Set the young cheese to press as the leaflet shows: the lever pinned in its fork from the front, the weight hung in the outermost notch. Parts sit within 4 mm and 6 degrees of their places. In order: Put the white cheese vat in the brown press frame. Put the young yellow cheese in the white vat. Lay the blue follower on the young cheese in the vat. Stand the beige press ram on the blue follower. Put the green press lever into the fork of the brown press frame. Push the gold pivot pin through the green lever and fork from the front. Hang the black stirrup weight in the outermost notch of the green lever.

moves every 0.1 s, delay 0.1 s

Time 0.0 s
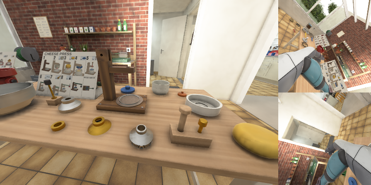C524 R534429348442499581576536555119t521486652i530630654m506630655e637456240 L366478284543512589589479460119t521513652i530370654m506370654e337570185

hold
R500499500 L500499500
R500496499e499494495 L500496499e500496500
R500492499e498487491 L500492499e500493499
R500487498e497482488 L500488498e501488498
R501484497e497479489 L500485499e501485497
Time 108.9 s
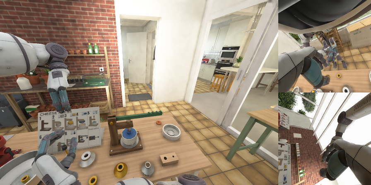C524 R426583320481497598432429484034t521531653i533585654m509585654e560641297 L414559344500600497440503580034t522469653i534414654m509414654e362503268

B499533499
B500535500
B500536500
B500537500
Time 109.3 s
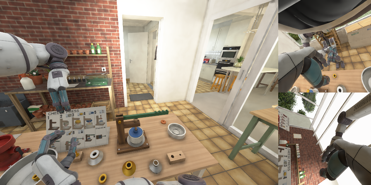C524 R426583320481497598432429484034t521531653i533585654m509585654e560641297 L414559344500600497440503580034t522469653i534414654m509414654e361503268

B499537499
B499538499
B499538499
B500539500
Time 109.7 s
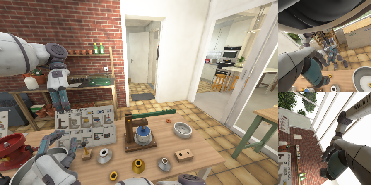C524 R426583320481497598432429484034t521531653i533585654m509585654e560641297 L414559344500600497440503580034t522469653i534414654m509414654e361503268

B500540500
B500541500
B500542499
B499542499
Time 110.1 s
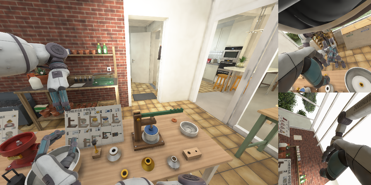C524 R426583320481497598432429484034t521531653i533585654m509585654e560641297 L414559344500600497440503580034t522469653i534414654m509414654e362503268

B499543499
B499543500
B500543500
B500543499
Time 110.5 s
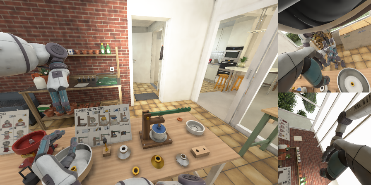C524 R426583320481497598432429484034t521531653i533585654m509585654e560641297 L414559344500600497440503580034t522469653i534414654m509414654e362503268

B500544499
B499545499
B499545500
B499545500
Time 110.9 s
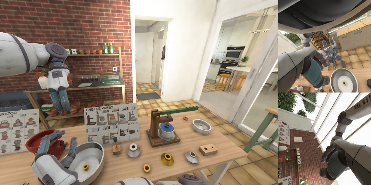C524 R426583320481497598432429484034t521531653i533585654m509585654e560641297 L414559344500600497440503580034t522469653i534414654m509414654e362503268

B500544500
B500545499
B500545499
B500545499
